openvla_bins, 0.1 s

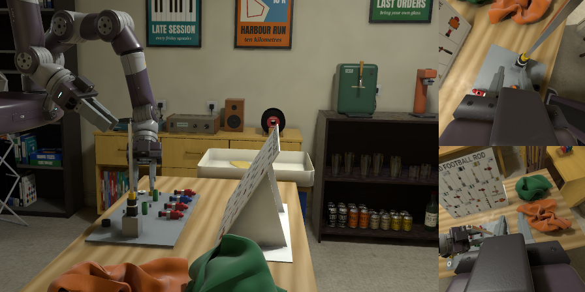R -252 -51 991, 76 64 -5, -22 19 -96, 26. L -203 106 1175, 5 87 -49, -100 0 -9, 33. Base. Camera 466, 2 -98 -20

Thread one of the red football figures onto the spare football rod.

128 128 128 128 128 128 70 132 129 130 128 115 125 90 128 128 128
